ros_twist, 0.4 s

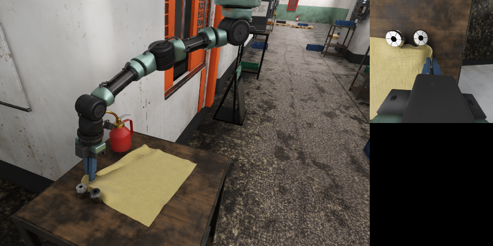R 584 -296 900, 11 -12 -99, -9 -99 11, 4. Camera 958 143 1412, -81 -28 -51, -36 93 5

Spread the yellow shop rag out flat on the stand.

twist: {linear: {x: -0.014, y: 0.022, z: 0.068}, angular: {x: 0.01, y: 0.02, z: 0.03}}
gripper: {position: 0.038}
